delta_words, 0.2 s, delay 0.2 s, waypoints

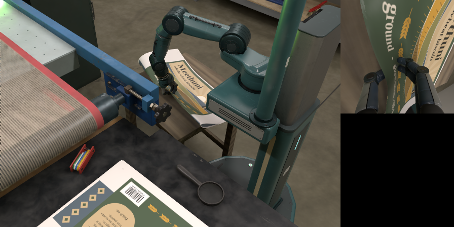R 14 1058 1265, 27 94 22, 73 -35 59, 0, tips 0 -7 120, 10 7 122, -10 6 121. Camera 1701, 1 69 72, 100 -1 0

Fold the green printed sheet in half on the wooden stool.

R left 26 down 5 near 23 tipnear 11 tipleft 13 open 83t500456501i500544500m500540501
